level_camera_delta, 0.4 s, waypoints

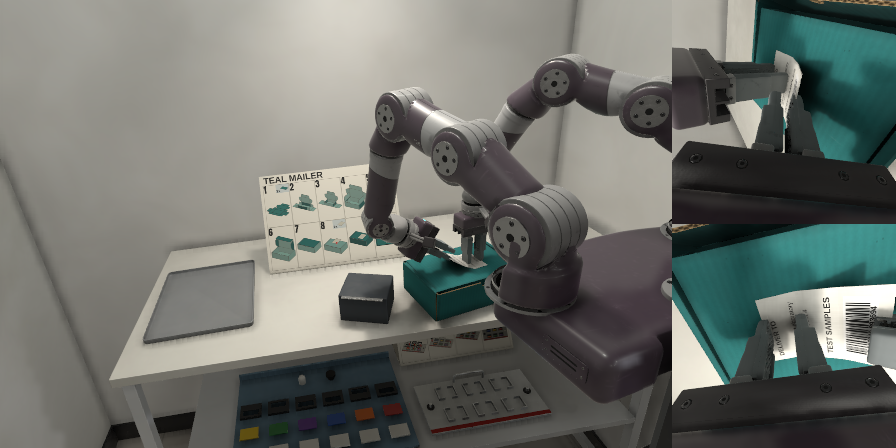R 307 565 992, -1 100 -1, -95 -1 -32, 26. L 233 532 965, 78 57 27, -54 82 -19, 9. Base. Camera 659, -4 41 91, 100 9 0

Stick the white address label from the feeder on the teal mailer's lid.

R503505499500499498494 L499499500500500500501 B500500500
